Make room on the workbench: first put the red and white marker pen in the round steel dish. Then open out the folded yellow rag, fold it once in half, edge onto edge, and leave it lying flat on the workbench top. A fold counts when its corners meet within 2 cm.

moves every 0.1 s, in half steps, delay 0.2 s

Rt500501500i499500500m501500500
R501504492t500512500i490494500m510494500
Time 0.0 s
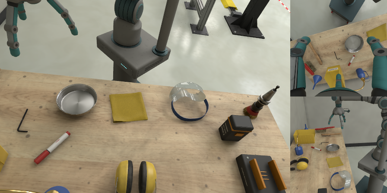C551 R431595380500600500571500429184t500394679i591553679m409553679e492528468

R504512480500498500500
R511524461500496500500t500511499i491495499m509495499
R515534441500494500500t500507499i491495499m509495499
R516542424500492500500t500506500i490495500m509495500
R517548418500490500500t500506500i490494500m510494500
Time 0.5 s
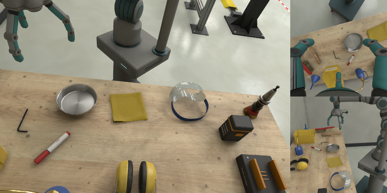C551 R433601369500600500573500432159t500410679i577545679m423545679e490530462

R519550416498490500500t500506500i489494500m511494500
R519550414498492500500t500507500i490494500m510494500
R521552414498492500500t500507500i490494500m510494500
R519554414498490500500t500508500i490494500m511494500
R519556416498490500500t500509500i490494500m510494500
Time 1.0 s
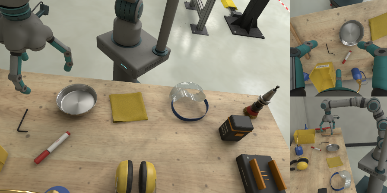C551 R438614348500600501578501438132t500419679i563537679m436537679e486536443

R518560420498490500500t500509500i490494500m510494500
R516566424t500509500i490494500m510494500
R514570429t500509500i490494500m510494500
R515572435t500511500i490494500m510494500
R513568443t500512500i490494500m510494500
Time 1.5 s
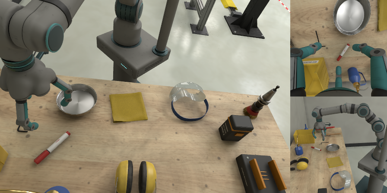C551 R443633325500600501582501443097t500434679i547527679m453527679e484549424

R508558455t500512500i490494500m511494500
R506540469t500512500i491495500m509495500
R503522484t500512500i496497500m505497500
Rt500512500i496498500m503498500
Rt500501500i498499500
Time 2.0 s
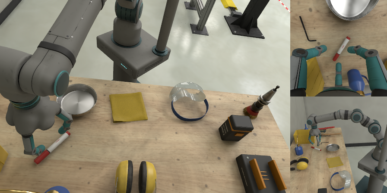C551 R445645316500600501582501443066t500453679i535520679m465520679e484558414

Rt500505498i489494496m511494496
Rt500505500i499500500m501500500
Rt500510498i491495497m509495497
Rt500499501i505503502m495503502
R502508498500498498500t500500501
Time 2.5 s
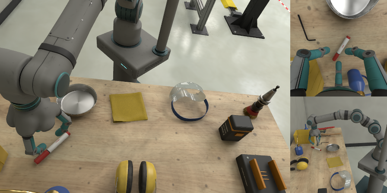C551 R445645316500600500582500443052t500461678i530517678m471517678e484558415

R505518492
R511534483500498500500
R516546477500496500500i501500500
R512550481
R507540489
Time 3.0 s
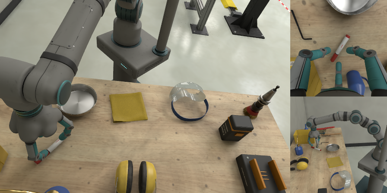C551 R448653312500600501584500445058t500461679i533519679m467519679e484562411

R504524496498500500500
hold
R500500500
hold
hold
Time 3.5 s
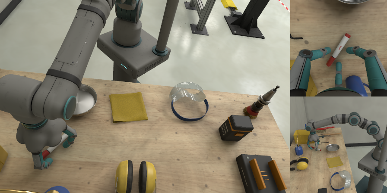C551 R448658311500600500584500445058t500461679i533519679m467519679e484564410

R500502500
R500506500
R500510500
R500510500
R500510500
R500500500
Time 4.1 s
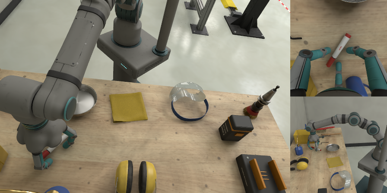C551 R448659311500600500584500445057t500461679i534519679m467520679e484564409

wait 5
Rt500505500i496498500m504497500
R500500502
Rt500505500i496498500m504497500
Rt500505500i496498500m504497500
Rt500505500i496498500m504498500
Rt500505500i496498500m504498500
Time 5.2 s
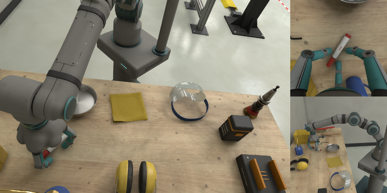C551 R448659311500600500584500445047t500467679i529517679m471516679e484564409

Rt500505500i496498500m505498500
Rt500505500i496498500m504498500
Rt500505500i496498500m504497500
Rt500505500i496498500m504497500
Rt500505500i496498500m504497500
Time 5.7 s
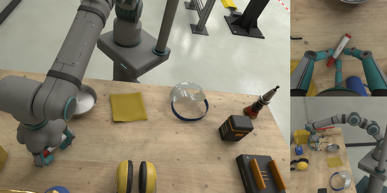C551 R448659311500600500584500445034t500474679i524514679m477514679e484564409

Rt500505500i496497500m505497500
Rt500501500i496497500m502499500
Ri495497499m500500499
Ri495497499
Rt500500499i495496499
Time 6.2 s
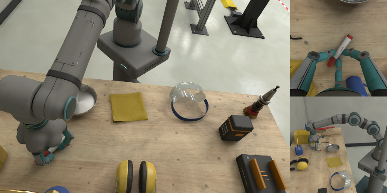C551 R448659311500600500584500445026t500478680i520512679m480511680e484564409

Ri495496500
hold
Ri495496499
Rt500503499i497497498m502499499
Rt500507497i493495495m506496497
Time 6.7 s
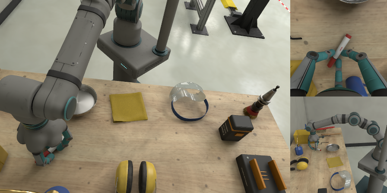C551 R448659311500600500584500445024t500477679i515510680m480512679e484564409

Rt500510496i490493493m511494495
Rt500510495i490493493m510494495
Rt500510495m507495496
Rt500509496i492492495m504496497
hold
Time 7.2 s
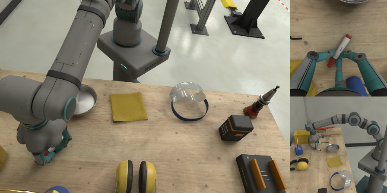C551 R448659311500600500584500445013t500478678i509509676m488509675e484564409

hold
hold
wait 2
R500484500
R500464500
R500434502500502500500
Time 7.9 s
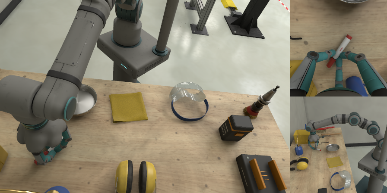C551 R448659312500600500584500445012t500478679i508509677m489509674e484564410

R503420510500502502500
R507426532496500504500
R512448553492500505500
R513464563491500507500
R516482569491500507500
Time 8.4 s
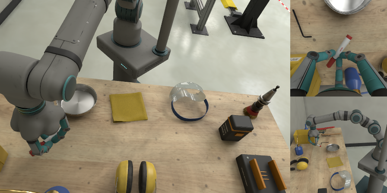C551 R449642316498600498583500445012t500478679i508509677m489508674e487552420

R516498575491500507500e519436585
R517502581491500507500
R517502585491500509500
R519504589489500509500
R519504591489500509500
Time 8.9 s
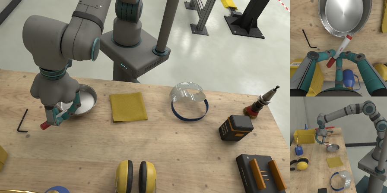C551 R454639338491599486583500445007t500482677i507506675m489507674e492536445

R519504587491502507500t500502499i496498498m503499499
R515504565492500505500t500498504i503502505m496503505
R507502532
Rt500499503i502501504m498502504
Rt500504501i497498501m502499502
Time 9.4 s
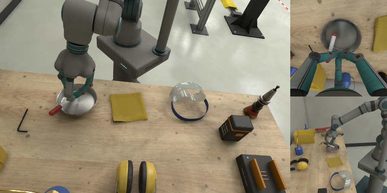C551 R458640357485596477583500445007t500485678i508504678m486508677e496530467

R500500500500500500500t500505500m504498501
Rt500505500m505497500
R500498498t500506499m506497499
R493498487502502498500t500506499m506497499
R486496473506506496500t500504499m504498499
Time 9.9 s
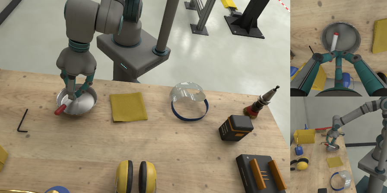C551 R458640357485596477583500445002t500488680i507504680m489506680e496530467

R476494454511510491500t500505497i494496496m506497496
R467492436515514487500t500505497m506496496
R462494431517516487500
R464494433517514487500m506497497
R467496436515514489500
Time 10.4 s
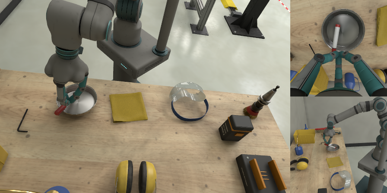C551 R452638345491599487578499438000t500490679i507504680m491505679e492535447

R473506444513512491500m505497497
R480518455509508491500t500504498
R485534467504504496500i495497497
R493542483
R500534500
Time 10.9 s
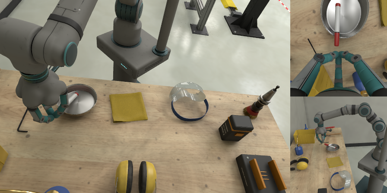C551 R445641331500600501571500430000t500490679i507504680m491505679e485547426

R503518512i495497496
R506508520
R506504522
R506500522t500503498i495497497
R506502524m504497497
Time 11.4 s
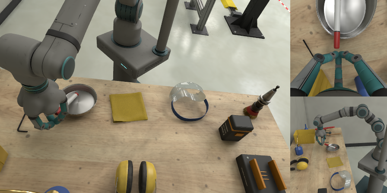C551 R445647333500600500571500430000t500490679i507505680m491505679e485546427

R506502522
R505502518
R503500510
hold
hold
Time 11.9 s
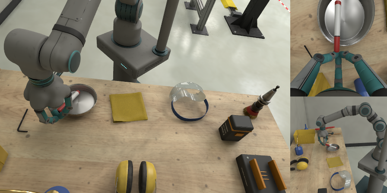C551 R447648338500600500571500430000t500490679i507505679m491505679e486543431

Rt500503498
Ri495498497
R500494500
R500480498
R502460496
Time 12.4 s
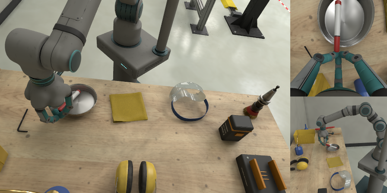C551 R447648338500600500571500430000t500490679i507505679m491504679e486543431

R512438499
R522432504500496500500t500503498i496498497m503498497
R529456508500482500500t500496499i503502499m498501499
R537486513500470500500t500487500i512507500m489506500
R546502520500466500500t500485500i517510500m485508500
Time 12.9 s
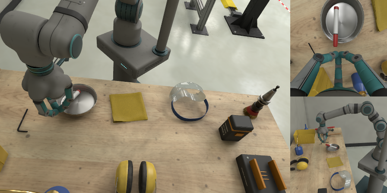C551 R451634338500600500575500434001t500489678i507505679m490505678e489540436

R554506526500464500500t500486501m487508501
R561512529502464500500i509505501m493505501
R563512529502464500500t500497500
R562512527500464498500i501500500
R563510529500464498500i500499500
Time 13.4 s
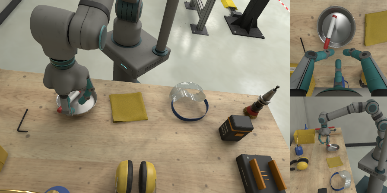C551 R464636344499600500591501459035t500472679i523514679m476513679e494536444

R563512529500466500500t500501500
R563512529500464500500i499499500m501500500
R563512529500464498500
R563512529502466498500
R558512527502466500500
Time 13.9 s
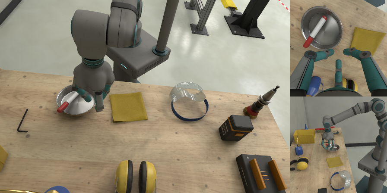C551 R481639352499600499600500493034t500473679i523514679m476513679e498533453

R550510524500470500500
R538506517500478498500
R525502510500486498500
R510502505
hold
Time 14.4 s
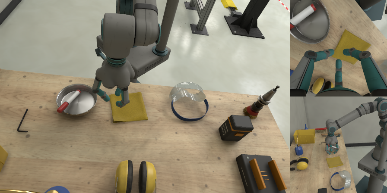C551 R495642358500600500598500519033t500473679i523513679m477513679e501532458

hold
R502512500
R504528502500498500500
R504546504
R504556506502498500500
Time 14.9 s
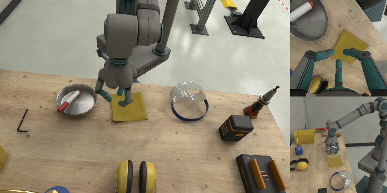C551 R496644359500600500598500521033t500473679i523513679m477513679e501532457

R504552504
R502536502
R500518502
R500506500
R500500500
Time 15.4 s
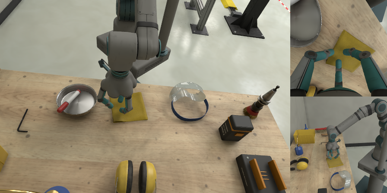C551 R497656359500600501598500522033t500473679i523513679m477513679e502534452

hold
hold
R500502500
R500506500498498500500
R500508500
R500508500
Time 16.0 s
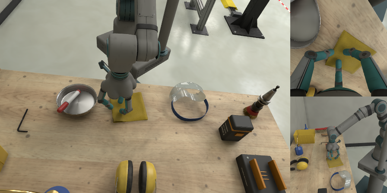C551 R497657359500600500597500523033t500473679i523513679m477513679e502534452

R500508500
R500508500
R500510502
R500500500
hold
hold
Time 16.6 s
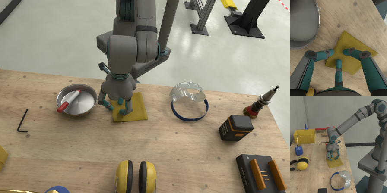C551 R497658359500600500597500523032t500473679i522513678m478513678e502534452

Rm499500500
R500500502
Ri501501500
Rt500504500i496498500m504498500
R500502500
Rt500505500
